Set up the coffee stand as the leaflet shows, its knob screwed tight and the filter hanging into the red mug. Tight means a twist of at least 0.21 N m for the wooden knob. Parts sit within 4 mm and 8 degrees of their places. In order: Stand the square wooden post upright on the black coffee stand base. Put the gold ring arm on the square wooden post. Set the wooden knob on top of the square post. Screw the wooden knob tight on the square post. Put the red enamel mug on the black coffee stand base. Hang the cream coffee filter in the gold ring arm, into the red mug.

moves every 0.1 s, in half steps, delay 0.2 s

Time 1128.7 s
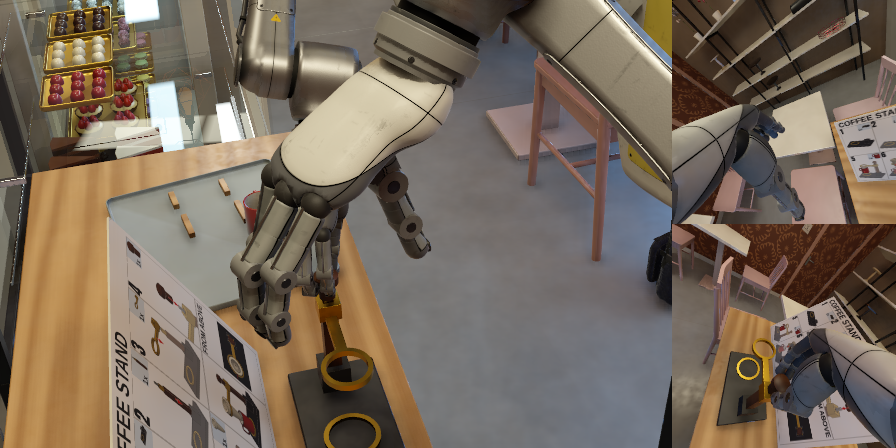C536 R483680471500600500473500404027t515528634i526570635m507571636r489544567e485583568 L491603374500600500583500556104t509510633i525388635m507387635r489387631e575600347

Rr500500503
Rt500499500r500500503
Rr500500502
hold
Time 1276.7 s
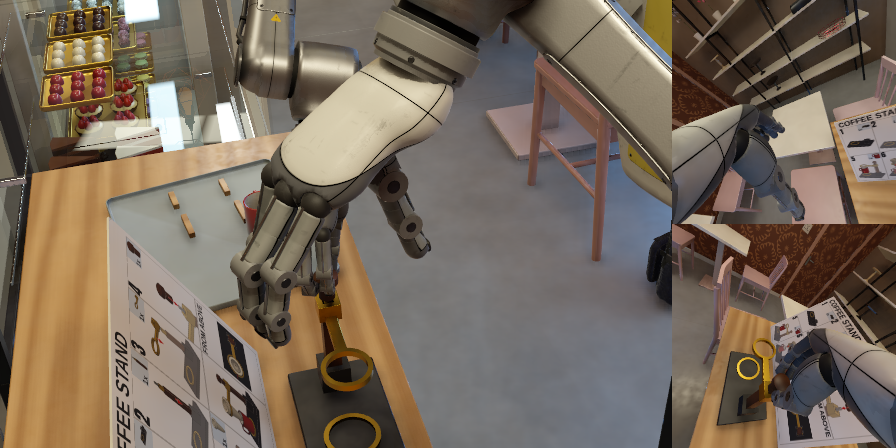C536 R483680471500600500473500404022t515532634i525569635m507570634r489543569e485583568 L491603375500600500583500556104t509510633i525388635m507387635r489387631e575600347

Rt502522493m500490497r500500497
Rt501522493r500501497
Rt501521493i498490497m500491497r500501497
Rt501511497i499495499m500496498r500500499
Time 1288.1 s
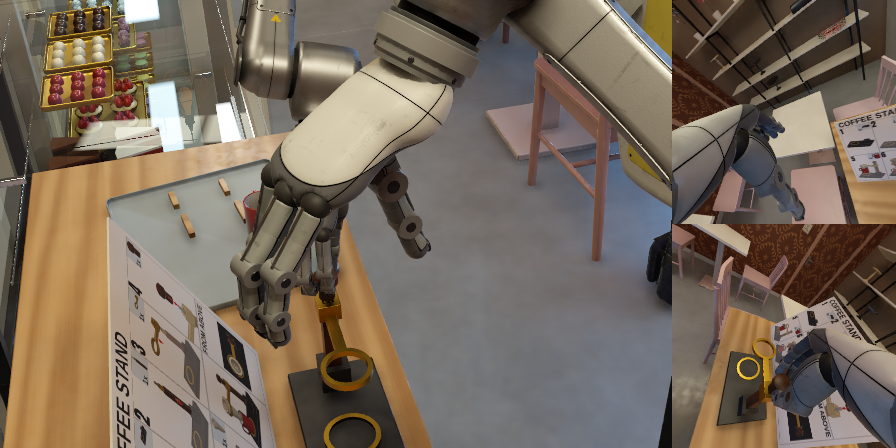C536 R483680471500600500473500404022t515531634i526568635m506569635r489544568e485583568 L491603375500600500583500556104t509510633i525388635m507387635r489387631e575600347

Rt500513497i499493498r500501497
Rt500506498i500496499m500497499r500500499
Rt500501500i500501500m499500500r500500502
Rt500499500m500501500
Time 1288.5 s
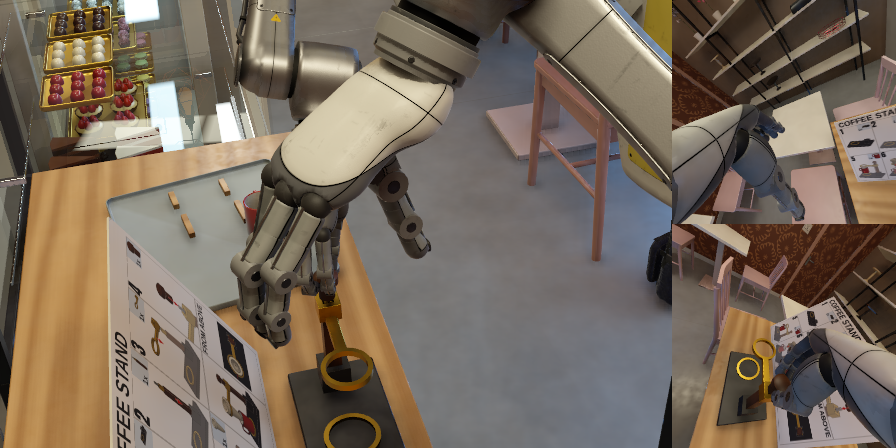C536 R483680471500600500473500404022t515530634i526568635m506569635r489544564e485583568 L491603374500600500583500556104t509510633i525388635m507387635r489387631e575600347

Rm500501500
Ri500501500m500501500
Rt500499500i500501500m500501500
Rt499495500i500506500m500505500
Rt499494500i500506500m501505500r500500503
Rt499496500r500500504
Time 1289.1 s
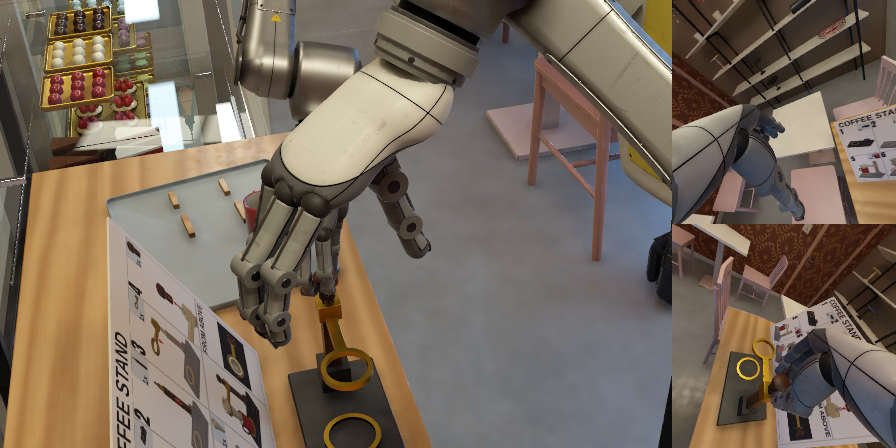C536 R483680471500600500473500404028t515527634i526571636m506572635r489544566e485583568 L491603374500600500583500556104t509510633i525388635m507387635r489387631e575600347

Rt500499500
Rt500501500m500501500r500500502
hold
Rr500500501
hold
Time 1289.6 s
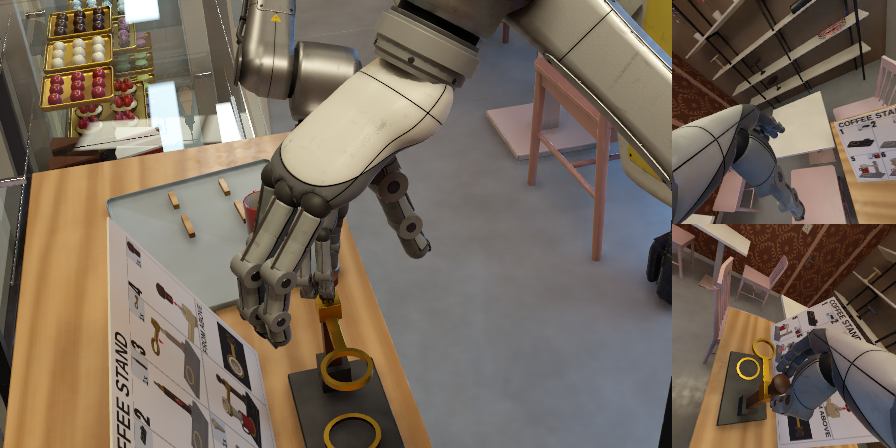C536 R483680471500600500473500404036t514524634i526576636m507577635r489544571e485583568 L491603374500600500583500556104t509510633i525388635m507387635r489387631e575600347

Rt501503500i500496500m500497500
Rt501505500i500494500m500495500
hold
Rt501504500i500496500m500495500
Rt501504500
Rt500502499i499498499m500499499
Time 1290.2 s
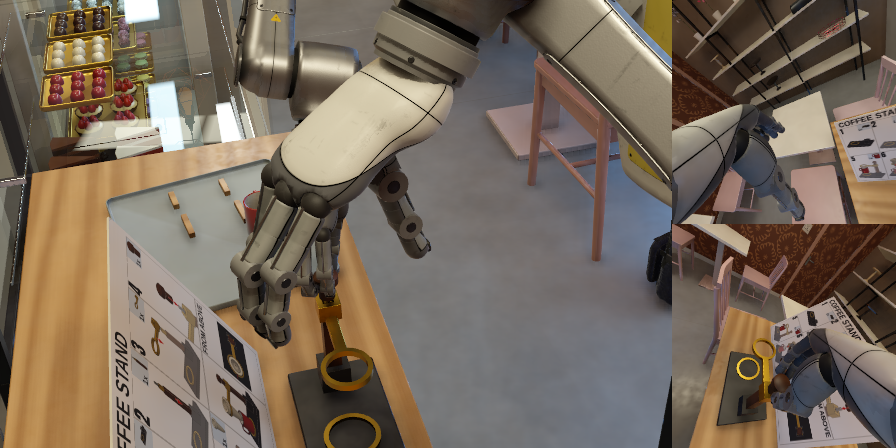C536 R483680471500600500473500404027t515529634i526571636m507572635r489544571e485583568 L491603374500600500583500556104t509510633i525388635m507387635r489387631e575600347

Rt501511497i499494498m500495498r500500498
Rt502520494i498490497m500491496r500500497
Rt501518495r500500497
Rt501515496i499492498m499493498r500500497
Rt501515496r500500497
Rt501515496r500500497
Rt501514496i499493498m500494498r500501497
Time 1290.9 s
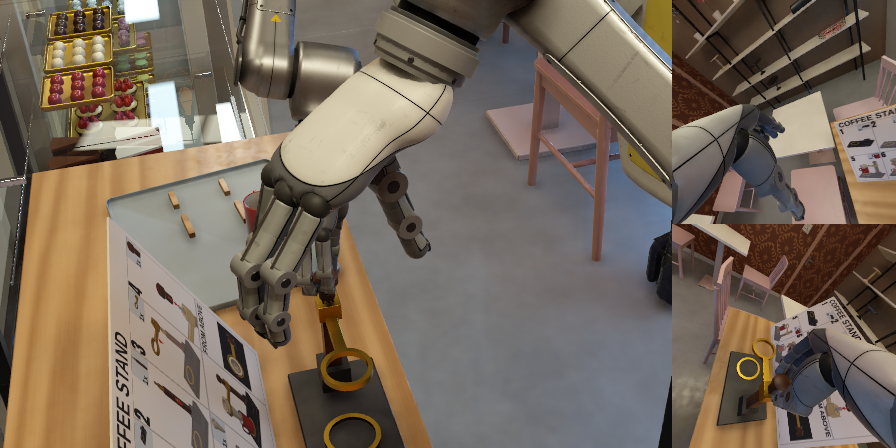C536 R483680471500600500473500404022t515531634i526568635m507569635r489544567e485583568 L491603375500600500583500556104t509510633i525388635m507387635r489387631e575600347

Rt500507498i499496499m500497499r500500499
Rt500501500i499500500m501500500r500500502
Rt500499500i500501500m500501500
Rm500501500
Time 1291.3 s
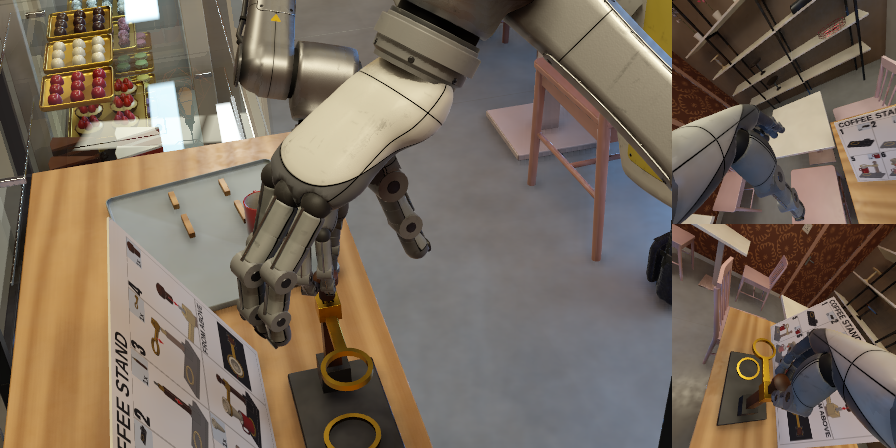C536 R483680471500600500473500404023t515530634i526569635m506569635r489544564e485583568 L491603374500600500583500556104t509510633i525388635m507387635r489387631e575600347

Rt500499500i500501500m500501500
Ri500501500m500501500
Rt499496500i500505500m500505500
Ri500504500
Ri500504500r500500501
Rt500499500i500503500r500499503
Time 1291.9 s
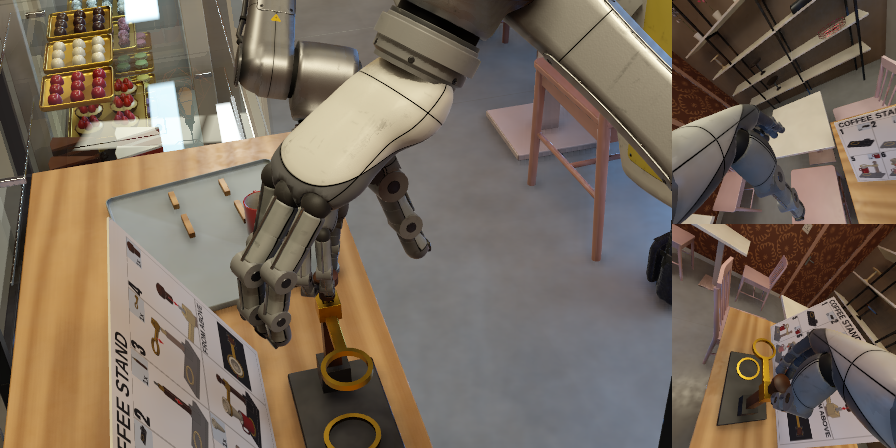C536 R483680471500600500473500404032t515526634i526574635m506575635r489544567e485583568 L491603374500600500583500556104t509510633i525388635m507387635r489387631e575600347

Rm500501500r500499503
Rr500500503
hold
hold
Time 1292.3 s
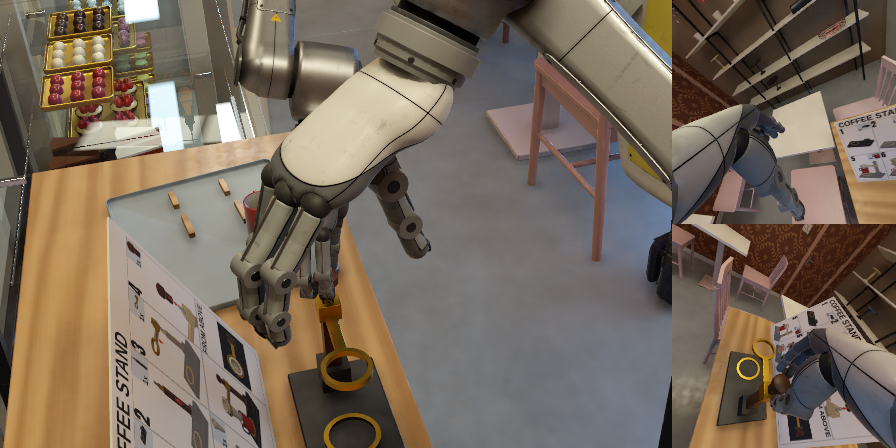C536 R483680471500600500473500404036t514525634i526577635m506576635r489544570e485583568 L491603374500600500583500556104t509510633i525388635m507387635r489387631e575600347

Rt501503500i500497500m500497500r500500501
Rt501505500i500495500m500495500
Ri500495500
Rt501504500i500495500m500495500
Rt501503500i500496500
Rt500505499i500498499m500498499
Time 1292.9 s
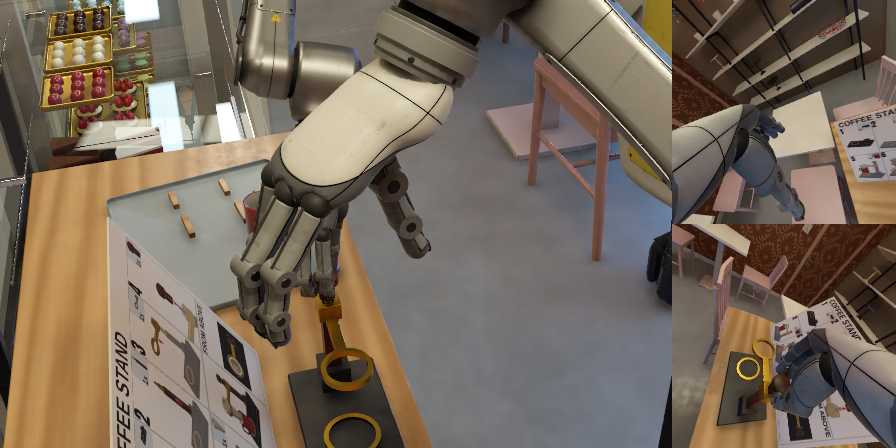C536 R483680471500600500473500404027t515529634i526572635m506572635r489544571e485583568 L491603375500600500583500556104t509510633i525388635m507387635r489387631e575600347

Rt501514496i499495498m500495497r500500497
Rt502522493i498491497m500491496
Rt502521493r500500497
Rt502521493i498489497m500489496r500500497
Rt502521493r500500497
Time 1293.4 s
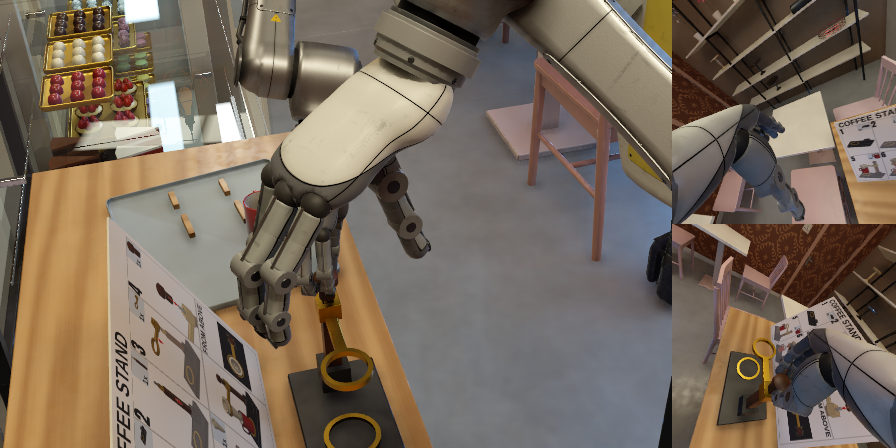C536 R483680471500600500473500404022t516532633i525569635m507570634r489544569e485583568 L491603375500600500583500556104t509510633i525388635m507387635r489387631e575600347

Rt501521493i499489497r500500497
Rt501521493r500501497
Rt501511497i499495498m500495498r500500499
Rt500501500i499500500m499500500r500500502
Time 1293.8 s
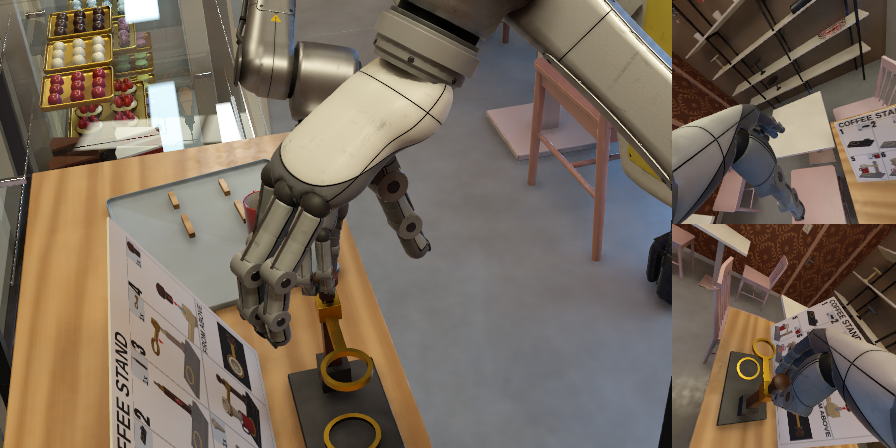C536 R483680471500600500473500404021t515532634i526569635m507569634r489544565e485583568 L491603374500600500583500556104t509510633i525388635m507387635r489387631e575600347

Rt500499500i499501500m500501500
Ri500501500m500501500
Rt500500499i500501500
Rt500500499i500501500m500501500
Rt500497500i500504500m500505500
Rt499496500
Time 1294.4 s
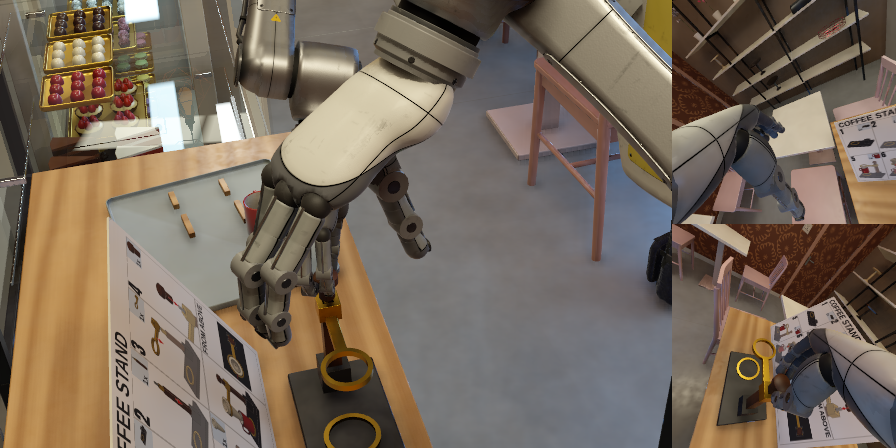C536 R483680471500600500473500404026t515529633i525571635m507571635r489544566e485583568 L491603374500600500583500556104t509510633i525388635m507387635r489387631e575600347

Rt500497500m500503500
Ri500502500m500501500r500500502
Rt500500501i500502500r500499503
Rt500500501r500500504
Rm500501500r500500503
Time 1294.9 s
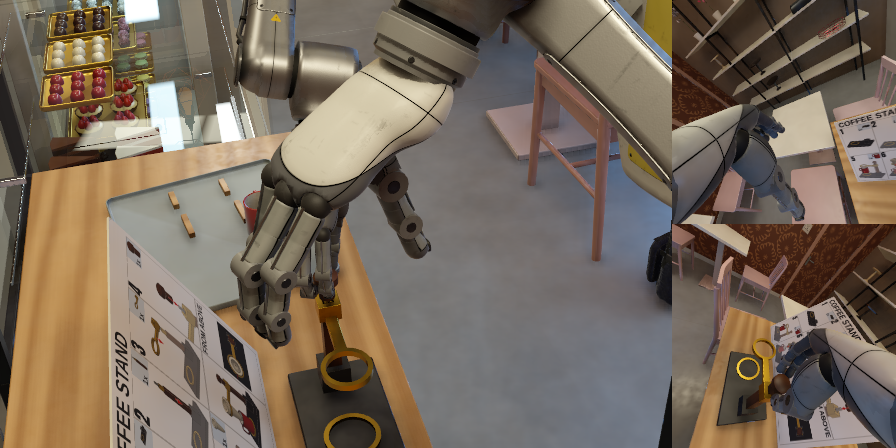C536 R483680471500600500473500404034t515525633i525575635m507576635r489544567e485583568 L491603374500600500583500556104t509510633i525388635m507387635r489387631e575600347

Rt500499500
Rt501503500i500498500m500497500
Rt501505500i500496500
Rm500496500
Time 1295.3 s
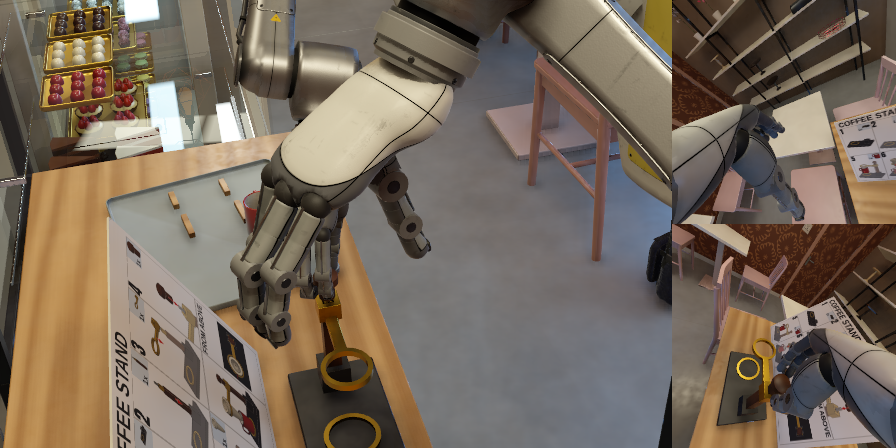C536 R483680471500600500473500404035t514525634i525576635m507576635r489544571e485583568 L491603374500600500583500556104t509510633i525388635m507387635r489387631e575600347

Rt501504500i500496500m500496500
Rt500499500i500496500m500496500
Rt500500499i500501500m500501500
Rt501509498i500498500m500498499r500500499
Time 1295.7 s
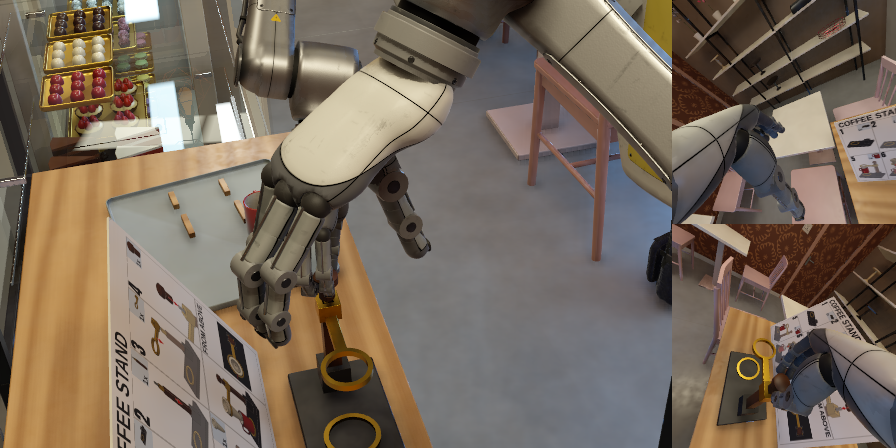C536 R483680471500600500473500404026t515529634i525570635m507571635r489544571e485583568 L491603375500600500583500556104t509510633i525388635m507387635r489387631e575600347

Rt502517496i499495499m500494498r500500497
Rt501517495i499493498
Rt501517495m500493498r500500497
Rt501517495i499493498m500493497r500500497
Rt501518495i499492498m500491497r500500497
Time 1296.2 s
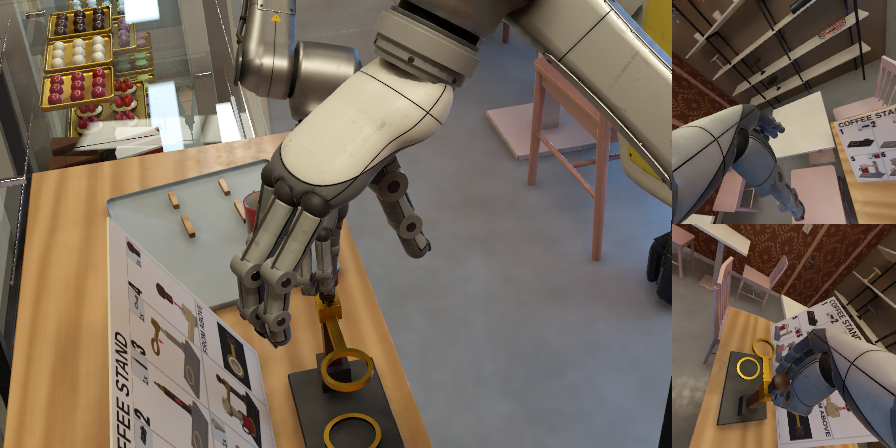C536 R483680471500600500473500404023t516532634i525570635m507571635r489544569e485583568 L491603375500600500583500556104t509510633i525388635m507387635r489387631e575600347

Rt501519495r500500497
Rt501510498i500496499m500496499r500500499
Rt500500499i500501500m500501500r500500502
Rt500499500
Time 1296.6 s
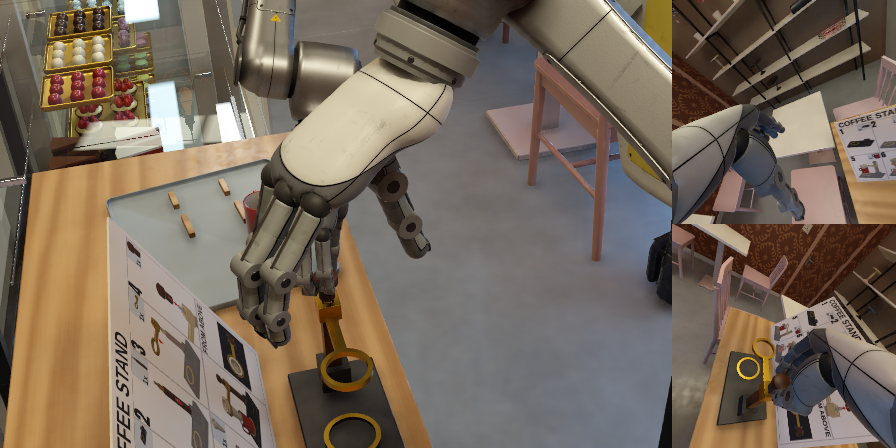C536 R483680471500600500473500404022t516532634i525570635m507570635r489544565e485583568 L491603375500600500583500556104t509510633i525388635m507387635r489387631e575600347

Ri500501500m500501500
Rt500500499i500501500m500501500
Rt500500499i500502500m500502500
Rt500498500i500504500m500504500
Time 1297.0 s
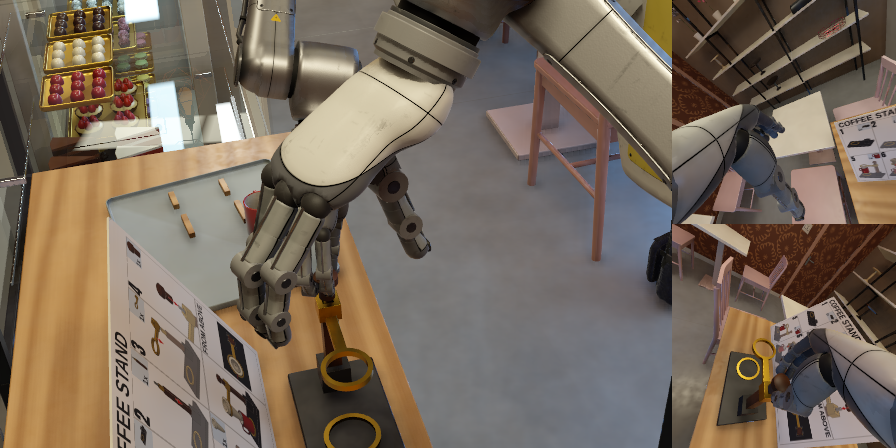C536 R483680471500600500473500404027t515529633i525572635m507572635r489544567e485583568 L491603374500600500583500556104t509510633i525388635m507387635r489387631e576600347

Rt500497500i500503500m500503500
hold
Rm500501500r500500501
Rt500499500i500501500r500500503
Rm500501500r500500503
Rt500499500i500501500r500500503
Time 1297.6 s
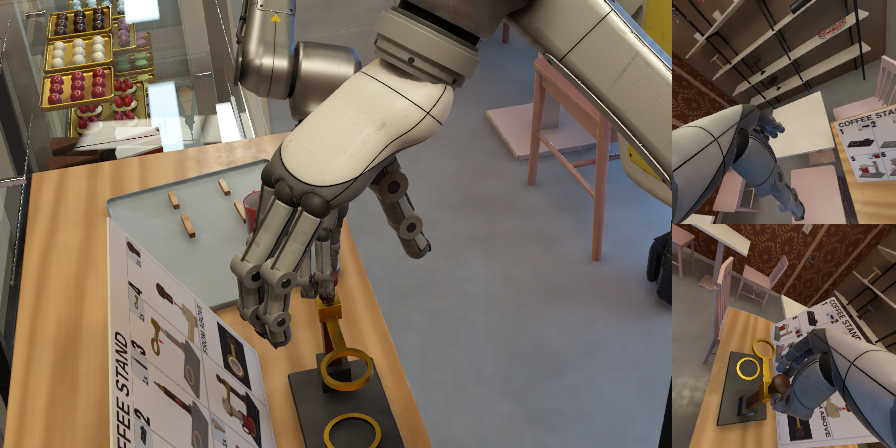C536 R483680471500600500473500404033t515526633i526575635m507576635r489544568e485583568 L491603374500600500583500556104t509510633i525388635m507387635r489387631e575600347

Rt500499500i500501500
Rt500502501i500497500m500497500
Rt500503501i500496500m500496500
Rm500496500
Rt501505500i500496500m500496500
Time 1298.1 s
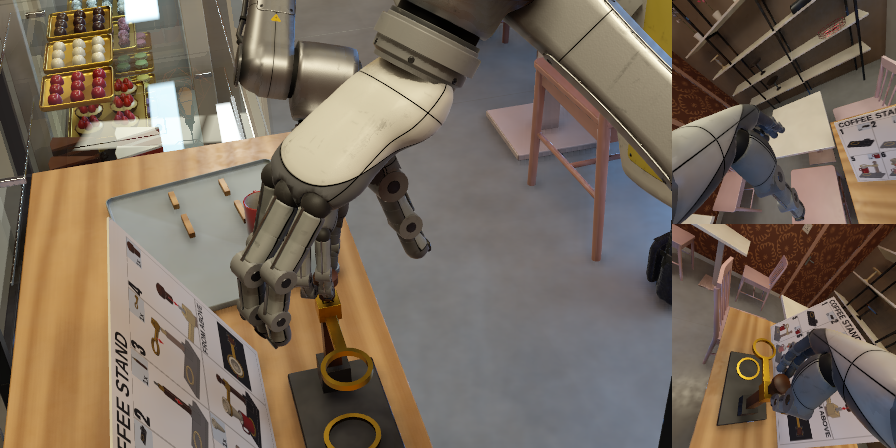C536 R483680471500600500473500404031t515527634i526574635m507574635r489544571e485583568 L491603374500600500583500556104t509510633i525388635m507387635r489387631e575600347

Rt500501500i500501500m499500500
Rt501507498i500498499m500498499r500500499
Rt501515496i499495499m500494498r500500497
Rt502521494i499491498m500491497
Rt501519494r500500497
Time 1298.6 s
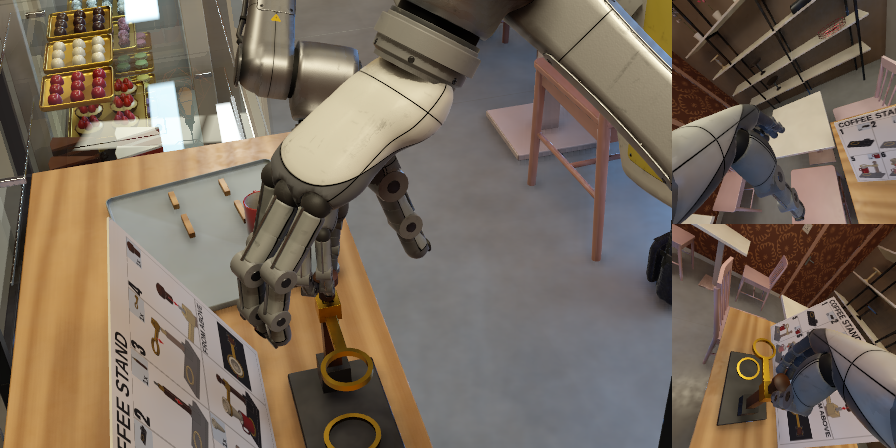C536 R483680471500600500473500404025t515530634i526571635m507571635r489544571e485583568 L491603375500600500583500556104t509510633i525388635m507387635r489387631e575600347

Rt502520494i499491498m499490497r500500497
Rt502520494r500500497
Rt501520494r500500497
Rt501519494m500491497r500501497
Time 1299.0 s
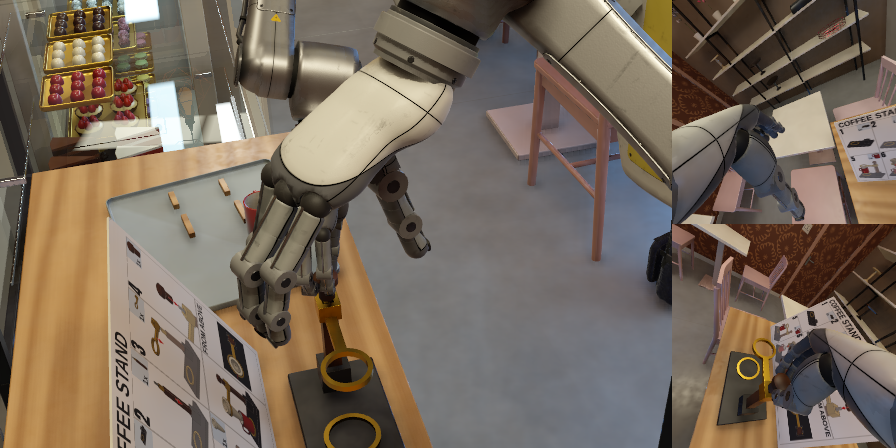C536 R483680471500600500473500404022t516532634i526569635m506570635r489544566e485583568 L491603375500600500583500556104t509510633i525388635m507387635r489387631e575600347

Rt501510498i499496499m500496499r500500499
Rt500501500i500501500m500501500r500500502
Rt500499500
Ri500501500m500501500
Ri500501500m500501500
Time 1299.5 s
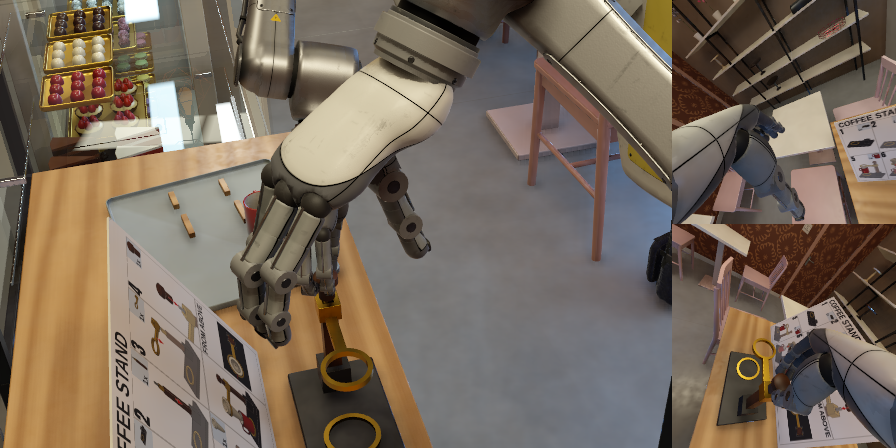C536 R483680471500600500473500404024t515530634i526570635m506571635r489544565e485583568 L491603375500600500583500556104t509510633i525388635m507387635r489387631e575600347

Rt500500499i500502500
Rt499496500i500505500m500505500
Rt499495500r500499503
Rr500499504
Ri500502500r500500504
hold
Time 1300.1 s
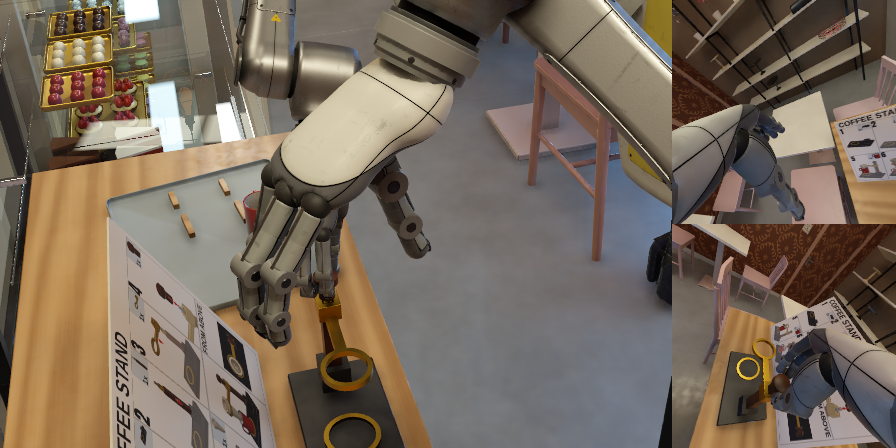C536 R483680471500600500473500404033t515526634i526575635m506575635r489544567e485583568 L491603374500600500583500556104t509510633i525388635m507387635r489387631e575600347

hold
Rr500500501
hold
Rt501504500i500497500m501497500
Rt501505500i500496500m501495500
Ri500496500m500495500
Rt501504500i500496500m500495500
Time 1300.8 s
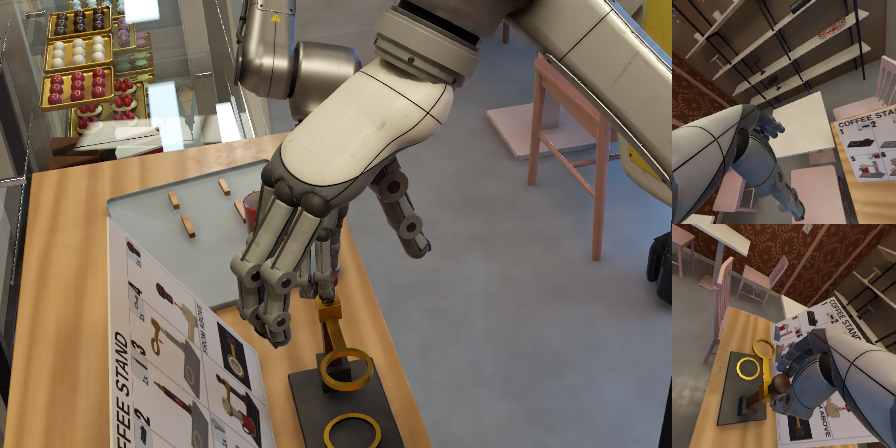C536 R483680471500600500473500404033t515526634i526575635m507575635r489544571e485583568 L491603374500600500583500556104t509510633i525388635m507387635r489387631e575600347

Rt501504500i500496500
Rt500503499i500499500m500498499
Rt501510497i499497499m500495498r500500498
Rt501518495i499494498m499492497r500500497
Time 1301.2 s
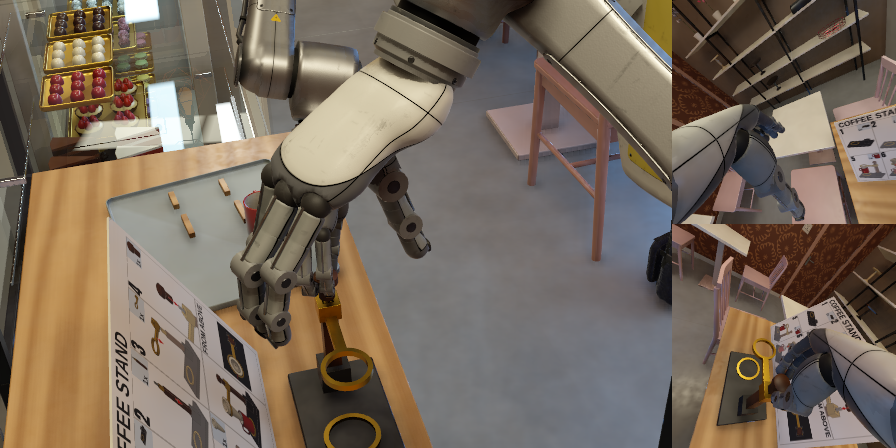C536 R483680471500600500473500404025t515530634i526571635m507571635r489544571e485583568 L491603375500600500583500556104t509510633i525388635m507387635r489387631e575600347

Rt501519495i499493498m499491497r500500497
Rt501515496r500500497
Rt501515496r500500497
Rt501514496r500500497
Rt500514496r500500497
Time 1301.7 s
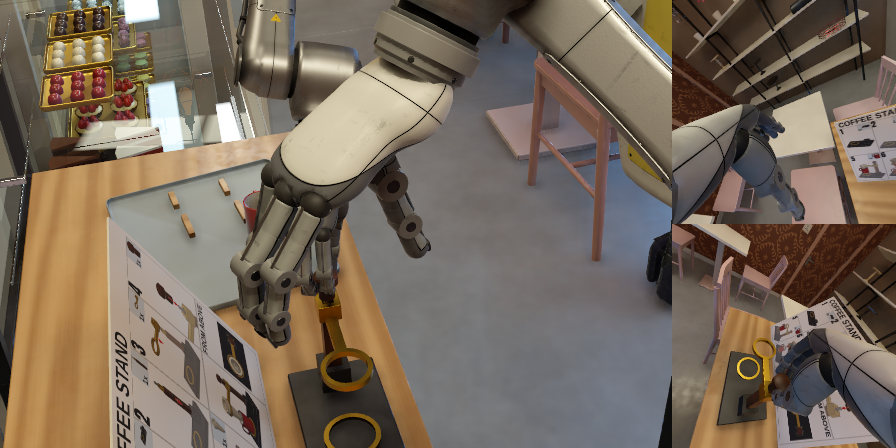C536 R483680471500600500473500404022t516532634i525570635m506570635r489544568e485583568 L491603375500600500583500556104t509510633i525388635m507387635r489387631e575600347

Rt500507498i500497499m500496498r500500499
Rt500501500i500501500m500500501r500500502
Rt500499500m500501500
Ri500501500m500501500
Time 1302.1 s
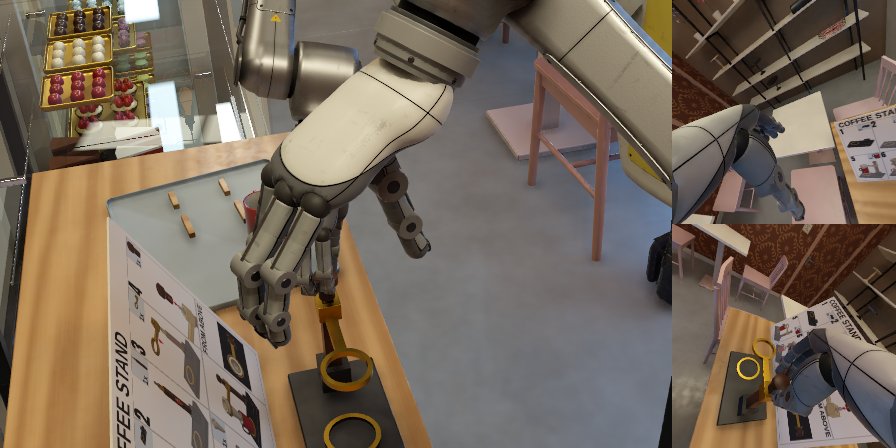C536 R483680471500600500473500404023t515531634i526570635m506570635r489544565e485583568 L491603374500600500583500556104t509510633i525388635m507387635r489387631e575600347

Ri500501500
Rt500499500i500502500m500502500
Rt499497500i500504500m500505500
Rt499496500i500503500m500504500
hold
Ri500501500m500501500r500500502
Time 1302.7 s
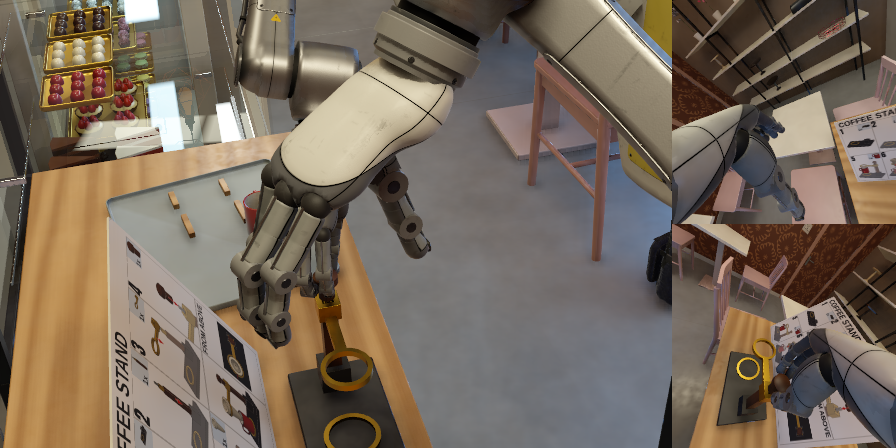C536 R483680471500600500473500404032t515527634i525574635m506575635r489544567e485583568 L491603374500600500583500556104t509510633i525388635m507387635r489387631e575600347

Ri500502500r500500503
Rr500500504
hold
hold
Rt501503500i500498501m501496500
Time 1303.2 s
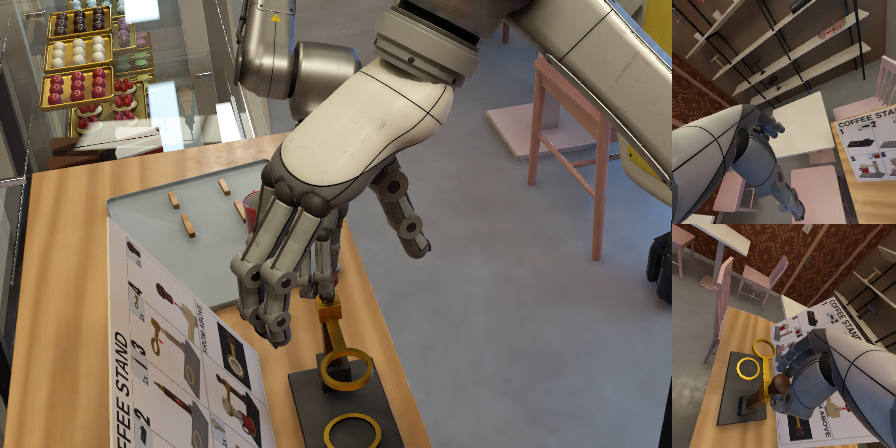C536 R483680471500600500473500404035t514525634i526576635m506576635r489544570e485583568 L491603374500600500583500556104t509510633i525388635m507387635r489387631e575600347

Rt501505500i500497501m501495500
Ri500496500m500495500
Rt501504500i500494500m500496500
Rt499500500i500498500m500499500
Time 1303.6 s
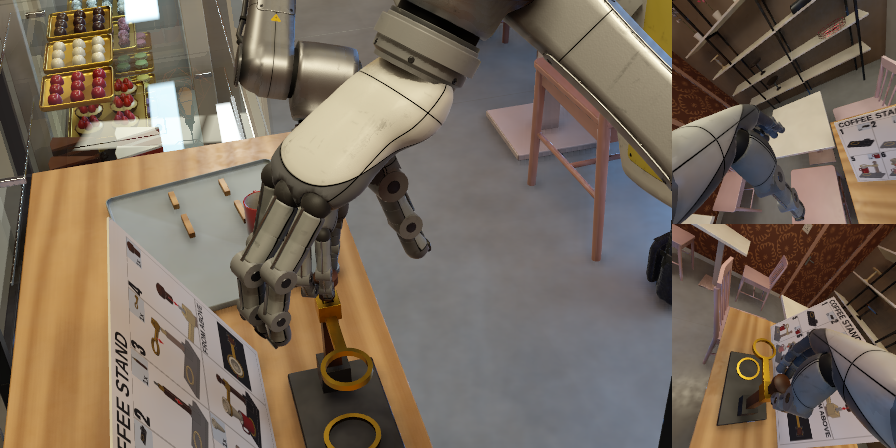C536 R483680471500600500473500404029t515529634i526574636m507572635r489544571e485583568 L491603374500600500583500556104t509510633i525388635m507387635r489387631e575600347

Rt500508498i499496499m500496498r500500499
Rt501514496i499494498m499493497r500500497
Rt501516496i499493498m499492497
Rt501516496m500492497r500500497
Rt501515496i499493498r500500497
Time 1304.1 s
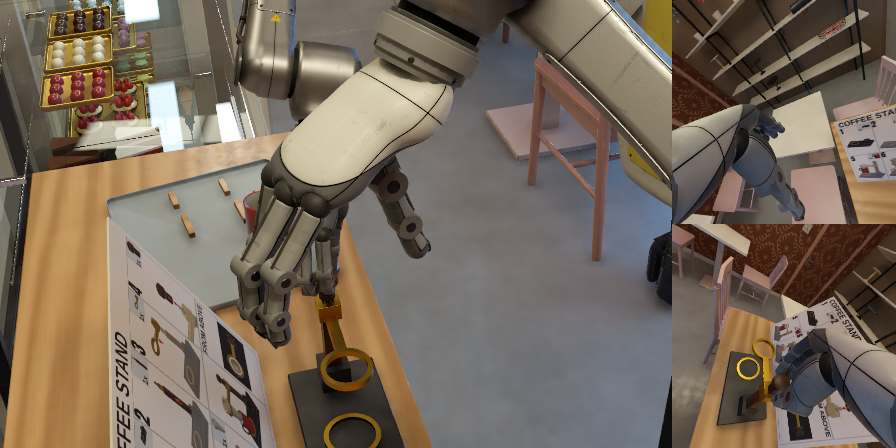C536 R483680471500600500473500404023t515531634i525569635m506570635r489544569e485583568 L491603375500600500583500556104t509510633i525388635m507387635r489387631e575600347

Rt501515496r500500497
Rt501514496r500500497
Rt501514496i499494498r500501497
Rt500507498i500497499m500496499r500500499
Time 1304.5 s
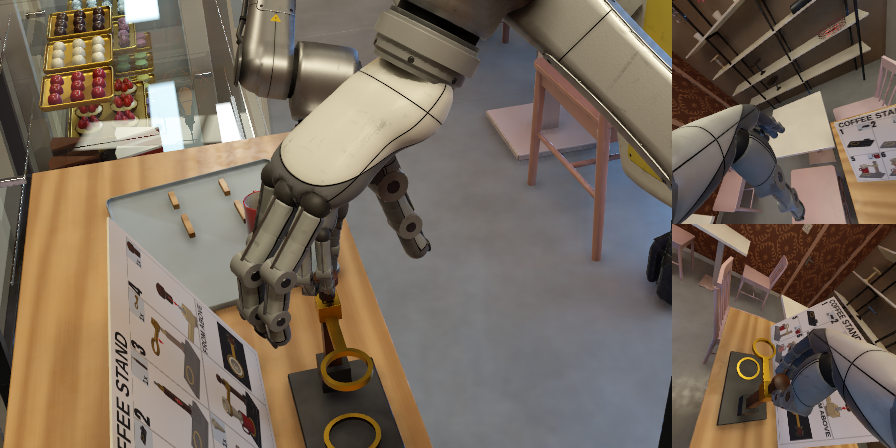C536 R483680471500600500473500404022t515531634i525569635m507570635r489544565e485583568 L491603375500600500583500556104t509510633i525388635m507387635r489387631e575600347

Rt500501500i500500501m500499500r500500502
Rt500499500i500501500m500501500
hold
Rt500499500i500501500m500501500
Ri500502500m500501500
Rt499496500i500504500m500505500
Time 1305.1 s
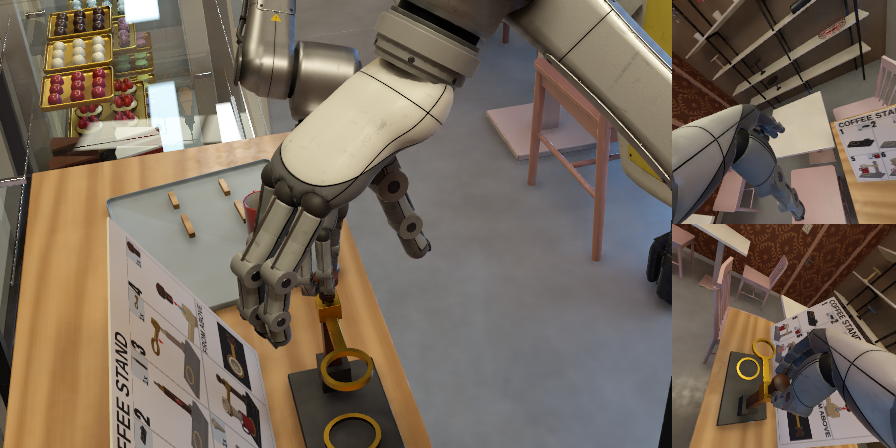C536 R483680471500600500473500404026t515529634i525571635m507571635r489544566e485583568 L491603374500600500583500556104t509510633i525388635m507387635r489387631e575600347

hold
Ri500503500
Rt500499500i500502500r500499503
Rr500499504
Ri500501500r500500504
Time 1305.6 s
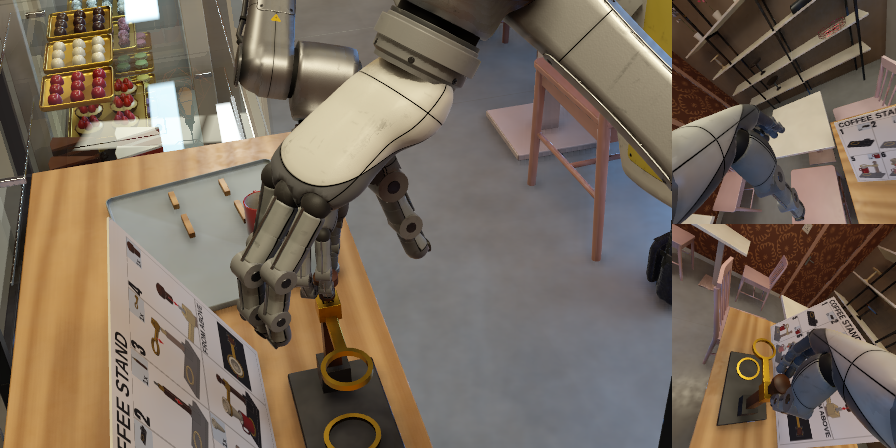C536 R483680471500600500473500404034t514525634i525575635m507576635r489544566e485583568 L491603374500600500583500556104t509510633i525388635m507387635r489387631e575600347

hold
hold
Rt501503500i500497500m500497500r500500501
Rt501505500i500496500m500495500
hold
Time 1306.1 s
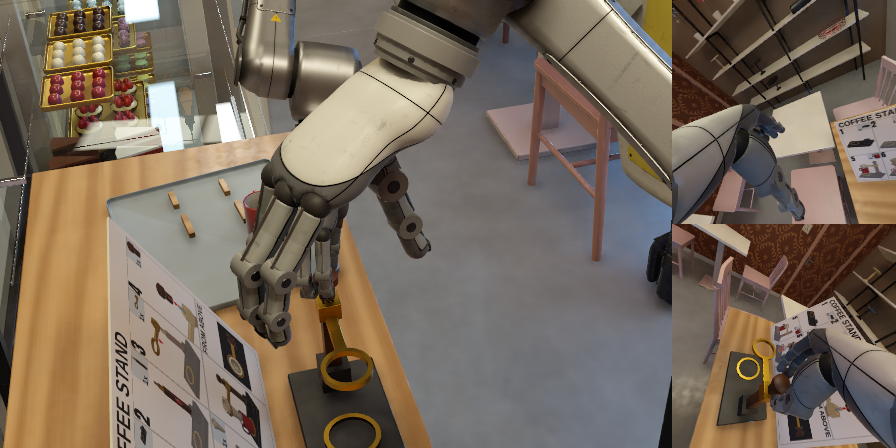C536 R483680471500600500473500404035t514525634i525576635m507576635r489544571e485583568 L491603374500600500583500556104t509510633i525388635m507387635r489387631e575600347

Rt501504500i500496500m500495500
Rt500499500i500501500m499500500
Rt500508498i500497499m500496498r500500499
Rt501516496i499494498m500493497r500500497
Rt501510497i500496499m500496498
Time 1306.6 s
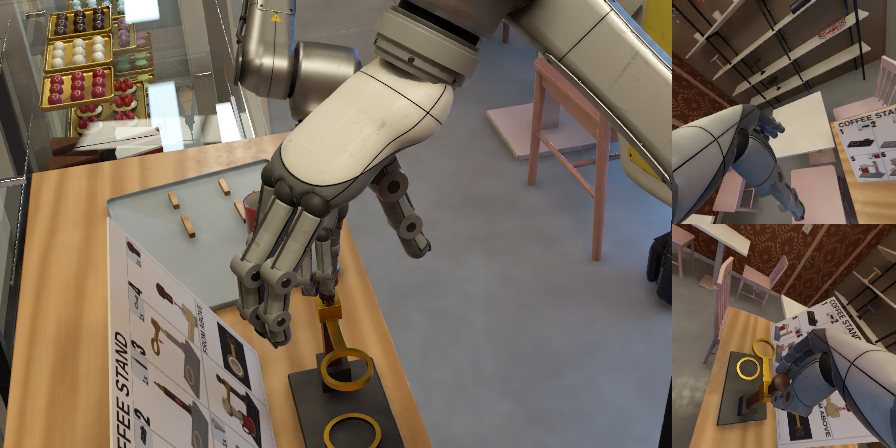C536 R483680471500600500473500404026t515529634i525572635m506571635r489543571e485583568 L491603375500600500583500556104t509510633i525388635m507387635r489387631e575600347

Rt500509498m500496499r500500497
Rt500511497i499496499m500494498r500500497
Rt501514496i499495499m500493498r500500497
Rt501514496r500500497
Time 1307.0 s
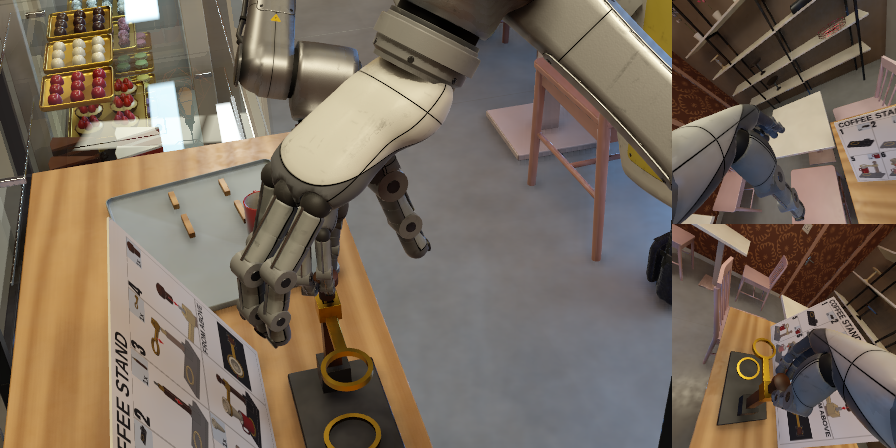C536 R483680471500600500473500404023t515531634i526570635m507570635r489544568e485583568 L491603375500600500583500556104t509510633i525388635m507387635r489387631e575600347

Rt501515496i499494499m499492498r500501497
Rt500508498i500497499m500496498r500500499
Rt500499500i500500499m501500500r500500502
Ri500501500m500501500
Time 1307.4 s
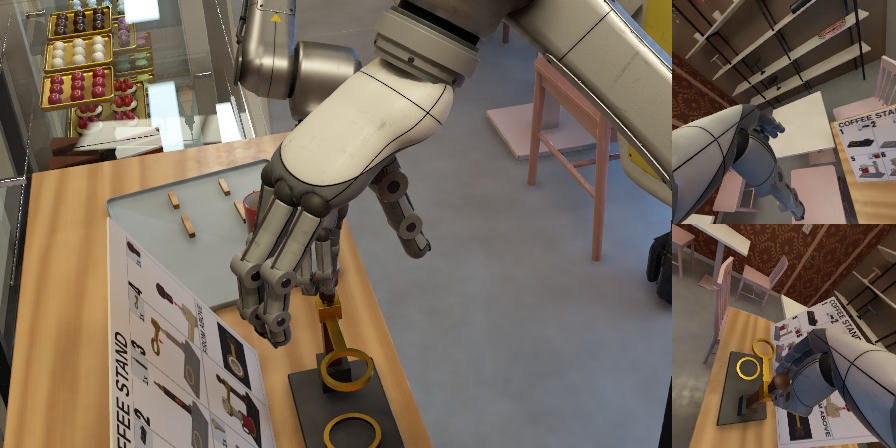C536 R483680471500600500473500404023t515531634i525569635m506570635r489544564e485583568 L491603375500600500583500556104t509510633i525388635m507387635r489387631e575600347

Ri500501500m500501500
Rt500499500i500502500m500501500
Ri500502500m500502500
Rt500497500i500503500m500504500
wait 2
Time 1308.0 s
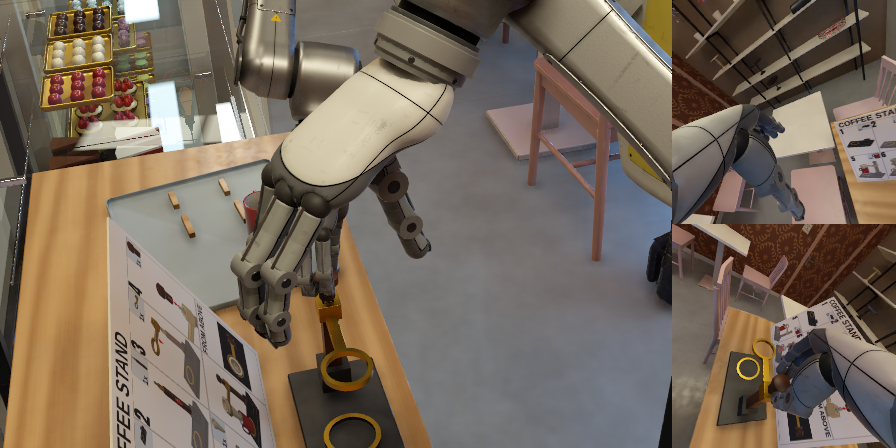C536 R483680471500600500473500404028t515528634i525572634m507572635r489544566e485583568 L491603374500600500583500556104t509510633i525388635m507387635r489387631e575600347

Rt500499500i500502501m500502500r500500503
Rt500499500r500500504
hold
Ri500501500r500500502
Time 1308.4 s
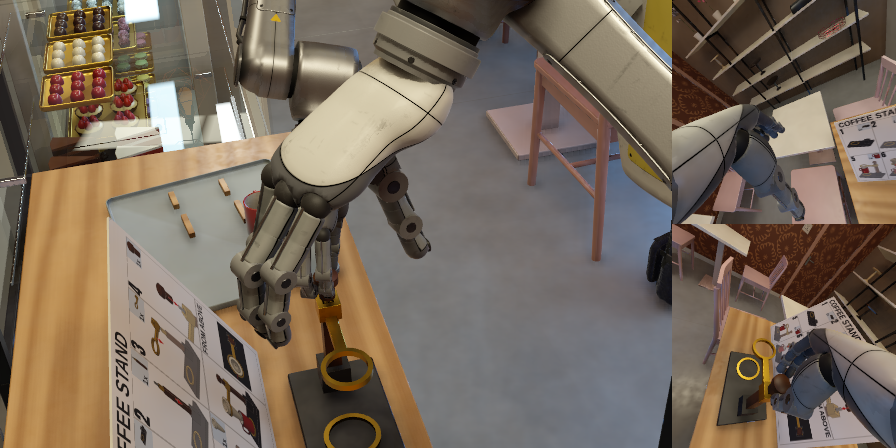C536 R483680471500600500473500404033t515526634i526575635m507576635r489544568e485583568 L491603374500600500583500556104t509510633i525388635m507387635r489387631e575600347

Rt500499500
Rt500502500i500496500m500497500r500500501
Rt501504500m500496500
Ri500495500m500496500
Ri500496500m500496500
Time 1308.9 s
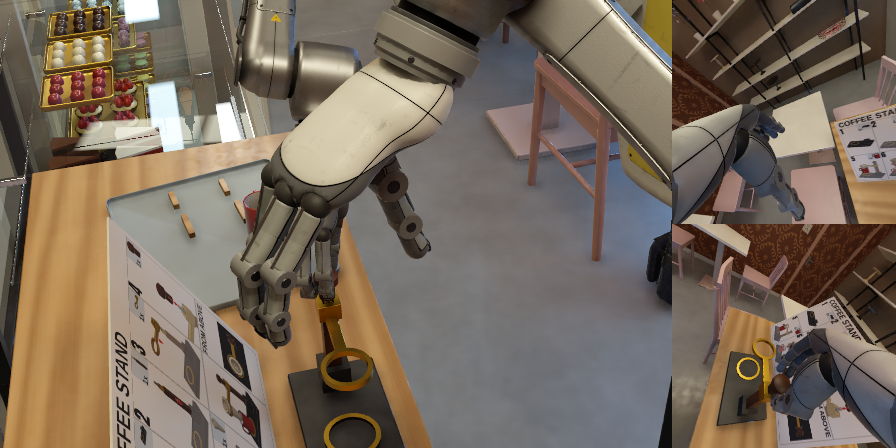C536 R483680471500600500473500404032t515526634i526574635m507575635r489544571e485583568 L491603374500600500583500556104t509510633i525388635m507387635r489387631e575600347

Rt500503500i500497500m500496500
Rt500501500i500499500m500499500
Rt501510497i499496498m500497498r500500498
Rt501519494i499491497m499493496r500500497
Rt502522493i499490497m499491496r500500497
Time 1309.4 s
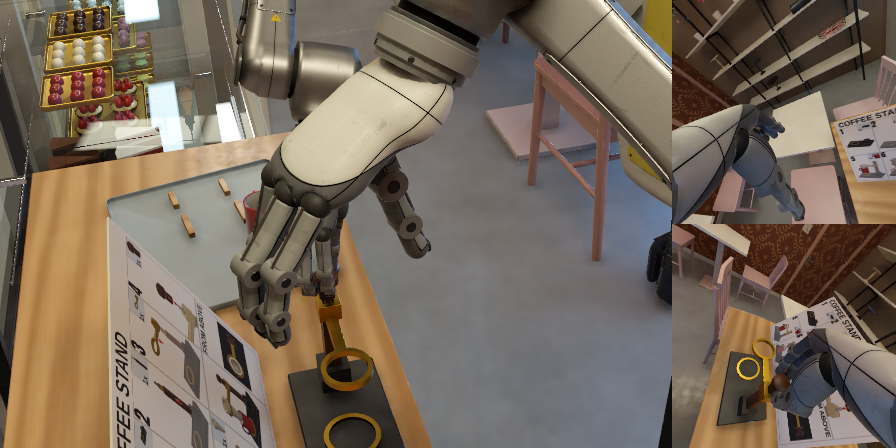C536 R483680471500600500473500404025t515530634i526570635m507571635r489544571e485583568 L491603374500600500583500556104t509510633i525388635m507387635r489387631e575600347

Rt502521494i499489497m499490497r500500497
Rt501521494i498489497r500500497
Rt501521494m500491497r500500497
Rt501521494r500500497
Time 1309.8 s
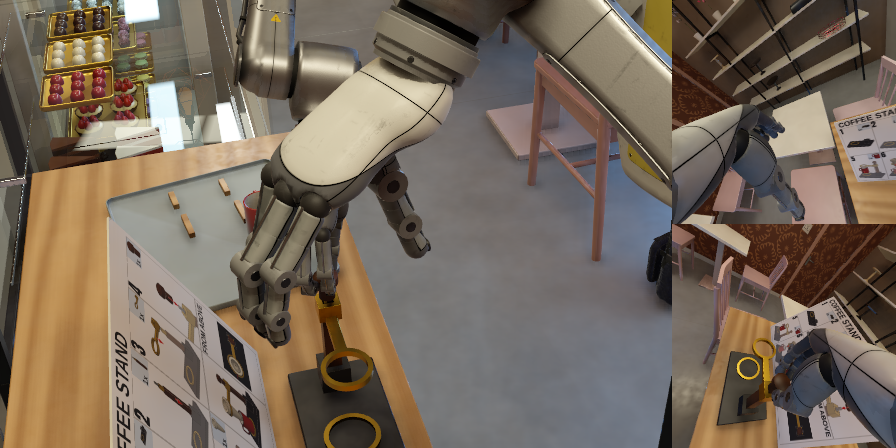C536 R483680471500600500473500404021t516532633i526569635m506569634r489544567e485583568 L491603375500600500583500556104t509510633i525388635m507387635r489387631e575600347

Rt501519494m500492497r500501497
Rt501518494i498490497m500493497r500501497
Rt500509498i499495499m500496499r500500499
Rt500501500i501500500m500499500r500499502
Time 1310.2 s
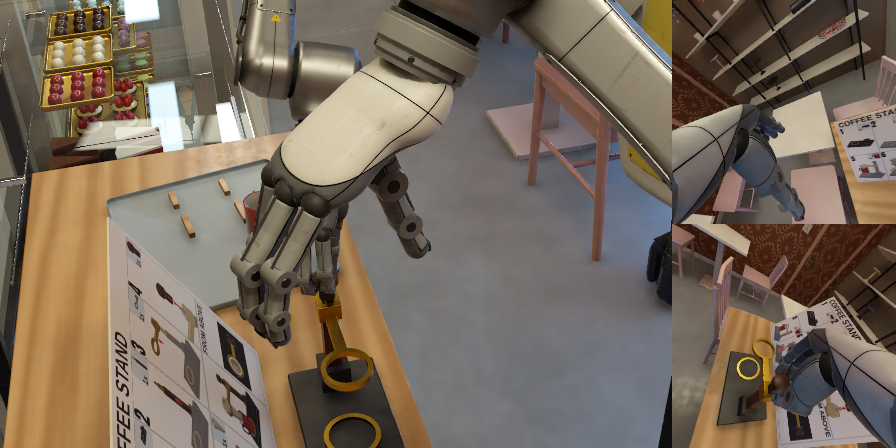C536 R483680471500600500473500404021t515532634i526569635m506569634r489544563e485583568 L491603375500600500583500556104t509510633i525388635m507387635r489387631e575600347

Rt500499500i500501500m500501500
hold
Ri499501500m500501500
Rt500500499i500501500m500501500
Rt499496500i500505500m500505500
Rt499495500i500505500m500506500r500500503
Rr500500505
